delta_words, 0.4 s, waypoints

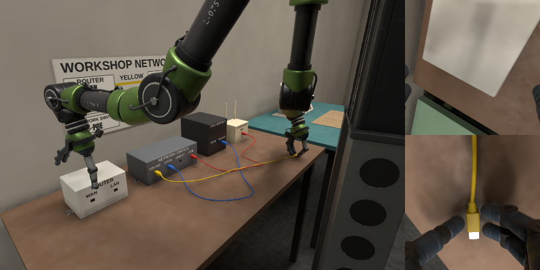R 460 491 1076, 2 100 5, -50 -3 87, 17, tips 0 -17 144, 12 17 146, -12 17 146. L -383 365 656, -30 94 15, 84 34 -42, 126, tips 0 75 145, 12 -74 147, -12 -74 147. Base. Camera 514, 0 35 94, 100 0 0

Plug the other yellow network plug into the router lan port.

R right 1 down 8 tipaway 0 open 5t500497501i500502501m500502501 L right 0 tipaway 0 B500500500
